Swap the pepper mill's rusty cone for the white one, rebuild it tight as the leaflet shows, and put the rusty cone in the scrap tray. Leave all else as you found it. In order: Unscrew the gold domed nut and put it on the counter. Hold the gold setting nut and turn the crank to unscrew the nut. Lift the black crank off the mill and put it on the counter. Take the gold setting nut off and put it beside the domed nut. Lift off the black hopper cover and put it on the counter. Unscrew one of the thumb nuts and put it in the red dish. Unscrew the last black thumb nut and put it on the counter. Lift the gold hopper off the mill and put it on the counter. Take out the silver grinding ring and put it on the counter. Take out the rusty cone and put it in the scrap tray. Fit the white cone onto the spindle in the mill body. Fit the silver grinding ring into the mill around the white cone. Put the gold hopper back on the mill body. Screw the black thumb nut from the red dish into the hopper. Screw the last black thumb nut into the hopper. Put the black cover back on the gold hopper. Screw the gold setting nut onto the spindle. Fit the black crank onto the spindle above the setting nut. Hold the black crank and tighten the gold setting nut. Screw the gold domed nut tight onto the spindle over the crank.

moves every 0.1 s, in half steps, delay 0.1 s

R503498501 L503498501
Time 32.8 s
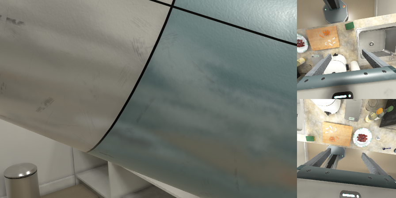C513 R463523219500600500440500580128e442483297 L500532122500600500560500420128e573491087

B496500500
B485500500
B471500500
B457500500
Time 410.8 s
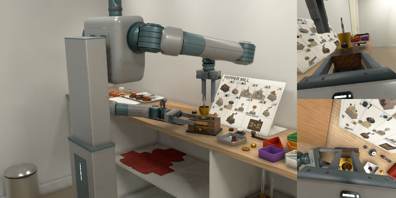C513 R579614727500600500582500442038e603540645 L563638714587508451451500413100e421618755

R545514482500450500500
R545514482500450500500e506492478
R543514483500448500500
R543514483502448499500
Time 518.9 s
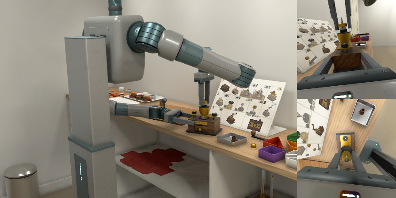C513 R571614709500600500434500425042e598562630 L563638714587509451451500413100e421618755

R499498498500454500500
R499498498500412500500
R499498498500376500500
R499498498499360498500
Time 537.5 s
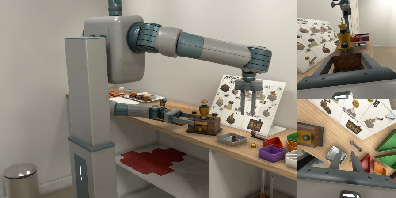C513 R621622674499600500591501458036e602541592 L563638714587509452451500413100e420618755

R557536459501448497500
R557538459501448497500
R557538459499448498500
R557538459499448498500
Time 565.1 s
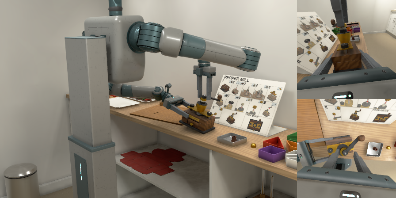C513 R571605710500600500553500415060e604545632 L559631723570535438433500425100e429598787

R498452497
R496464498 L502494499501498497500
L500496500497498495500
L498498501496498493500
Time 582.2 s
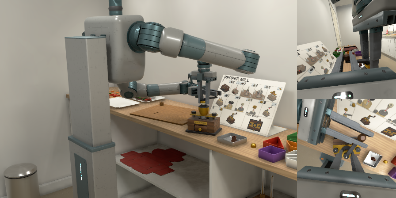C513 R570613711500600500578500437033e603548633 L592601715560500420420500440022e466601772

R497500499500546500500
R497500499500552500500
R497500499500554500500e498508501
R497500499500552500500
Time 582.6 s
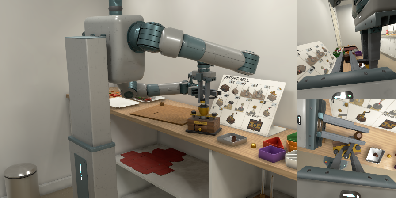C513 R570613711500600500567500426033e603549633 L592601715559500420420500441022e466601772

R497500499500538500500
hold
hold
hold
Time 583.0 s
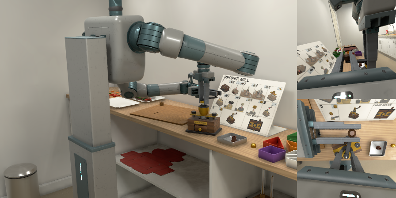C513 R570613711501600500547500412033e603550633 L592601715559500419419500441022e466601772

hold
hold
R497500499501518502500
R497500499501534502500
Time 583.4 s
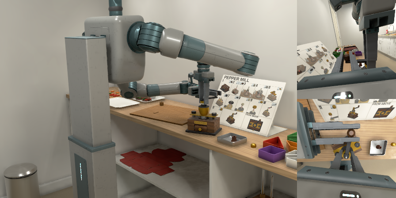C513 R570613711501600500544500410033e603550633 L592601715559500420420500441022e466601772

R497500499501548502500
R497500499501552502500
R496500500501554502500
R496500500501552502500
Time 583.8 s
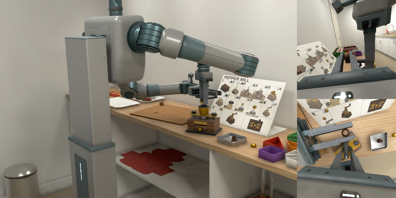C513 R571613711501600500523500403033e602552633 L592601715559500419419501441022e466601772

R496500500501540502500
hold
hold
hold
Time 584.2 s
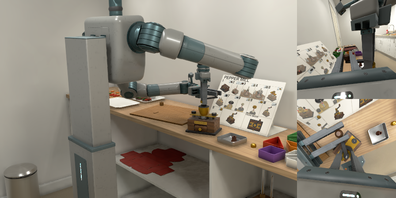C513 R571613711501600500503500400033e602553633 L592601715560500420420500440022e466601772

hold
hold
R496500500501500502515
R496500500501500502508
hold
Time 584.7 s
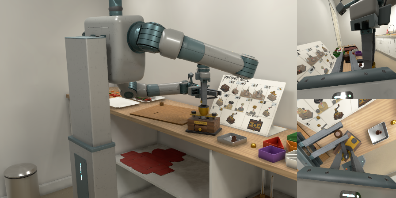C513 R571613711501600500501500400035e602553633 L592601715560500420420500440022e466601772

hold
R497498499500480500500
R497498499500448500500
R497498499500416500500e506478503
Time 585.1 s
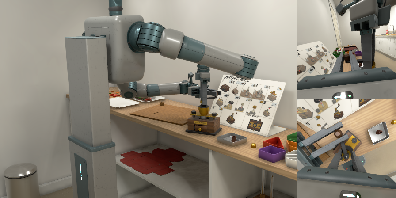C513 R570614711500600500503500400041e601554633 L592601715559500420420500441022e466601772

R498498501500398500500e508472502
R498498501500390500500
R498498501500388500500
R499498498500406500500
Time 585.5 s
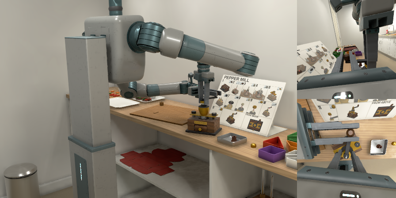C513 R570614711500600500549500413041e603550633 L592601715559500420420500441022e466601772

R497498499500438500500
hold
hold
R497498499500496500477
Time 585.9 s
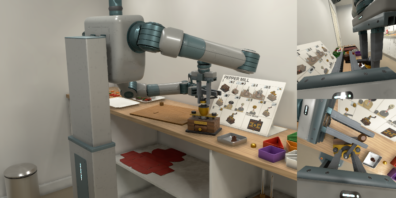C513 R570614711500600500579500439041e603548633 L592601715559500420420500441022e466601772

hold
hold
hold
R497498499500512500500
R497498499500534500500
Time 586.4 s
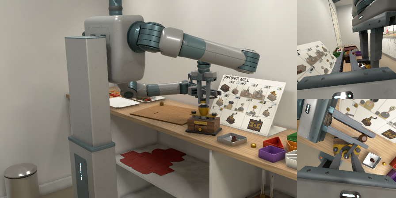C513 R570614711500600500581500441035e603548633 L592601715559500420420500441022e466601772

R497498499500554500500
R497498499500568500500
R497498499500572500500
R498498501500574500500e497512502
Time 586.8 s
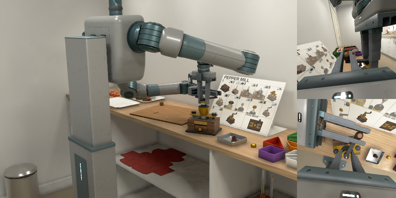C513 R570614711500600500566500425035e603549633 L592601715559500419419500441022e466601772

R498498501500574500500e498510501
R498498501500576500500
R496498500500574500500
R498498501503574501500
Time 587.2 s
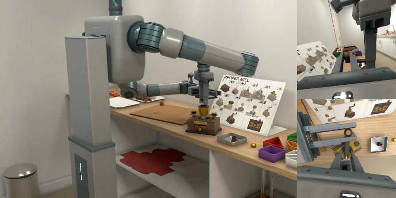C513 R570614711500600499531499405033e602551633 L592601715559500419419500441022e466601772

R496498500503562501500
R496498500503542501500
hold
R497498502
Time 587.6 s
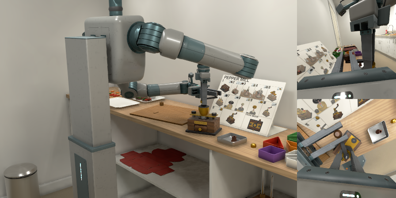C513 R570614711500600500500500400033e602553633 L592601715559500419419500441022e466601772

hold
hold
R497498502500500500514
R498498501500500500508
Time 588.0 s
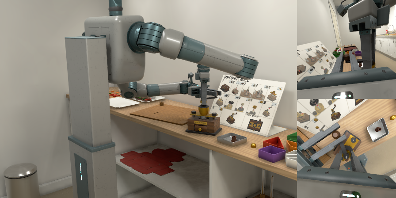C513 R570614711500600500493500400033e601554633 L592601715559500419419500441022e466601772

R497498499500494500500
R497498499502462499500
R497498499502426499500
R497498499500398500500
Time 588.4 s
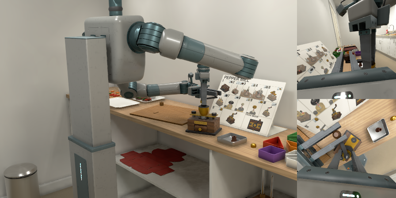C513 R570614711500600500498500400041e601554633 L592601715559500419419500441022e466601772

R499498498500384500500e508472502
R499498498500378500500e508470502
R499498498500382500500e508472502
R497498499500414500500e506480503
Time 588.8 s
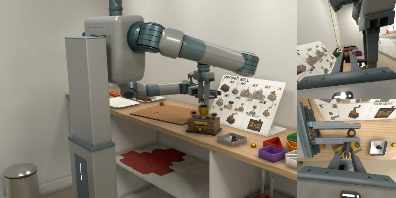C513 R570614711500600500553500415041e603550633 L592601715559500419419500441022e466601772

R497498499500450500500
hold
R497498499500492500477
R497498499500498500500
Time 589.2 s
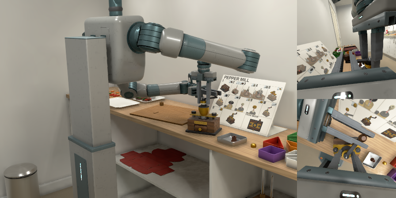C513 R570614711500600500580500440041e604547633 L592601715559500419419500441022e466601772

hold
hold
R497498499500504500500
R497498499500522500500
R497498499500544500500
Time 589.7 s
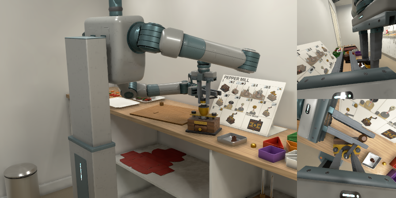C513 R570613711500600500581500441034e604547633 L592601715559500419419500441022e466601772

R497498499500562500500
R497498499500572500500
R497498499500574500500
R498498501500576500500
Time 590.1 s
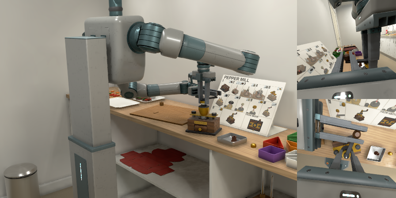C513 R570613711500600500558500419033e603549633 L592601715559500419419500441022e466601772

R498498501500574500500
R498498501501574502500
R498498501501574502500
R498498501501570502500
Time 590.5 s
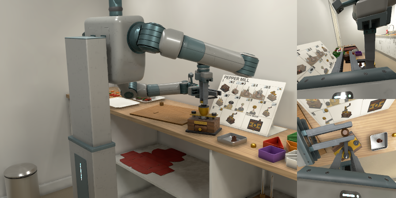C513 R570613711501600500526499403033e602552633 L592601715559500419419500441022e466601772

R497498502501552502500e497506499 L495498498
hold
hold
hold
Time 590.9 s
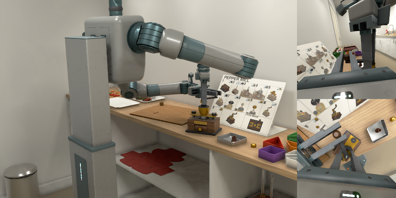C513 R571613711500600499496499400033e602553633 L592601715559500419419501441022e466601772

hold
hold
R497498502503500501515
R497498502503500501508
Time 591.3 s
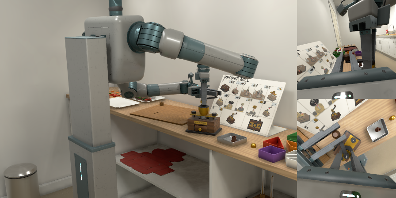C513 R571613711500600499493499400035e602553633 L592601715559500419419501441022e466601772

R497498499501494502500
R497498499500464500500
R497498499500426500500
R497498499500396500500
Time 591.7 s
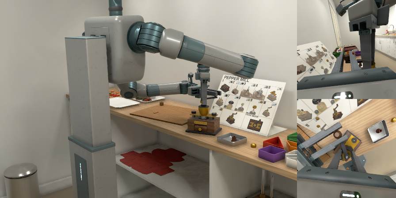C513 R570613711500600500498500400041e602553633 L591601715559500419419501441022e466601772

R497498499500382500500
R497498499500378500500
R497498499500384500500
R497498499500414500500
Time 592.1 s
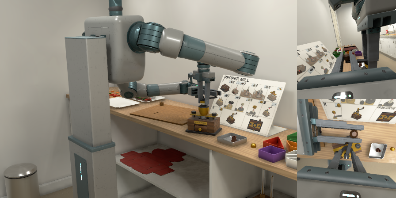C513 R570613712500600500553500415041e603550633 L591601715559500419419500441022e466601772

R497498499500450500500
hold
R497498499500492500477
R497498499500498500500
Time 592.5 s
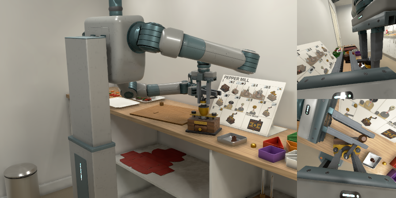C513 R570613712500600500581500441041e603548633 L591601715559500419419500441022e466601772

hold
hold
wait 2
R497498499500520500500e501498502
R497498499500540500500
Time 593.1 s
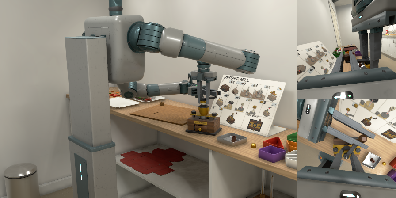C513 R570613712500600500581500441033e603548633 L591601715559500419419500441022e466601772

R497498499500556500500
R497498499500558500500
R497498499500544500500
hold
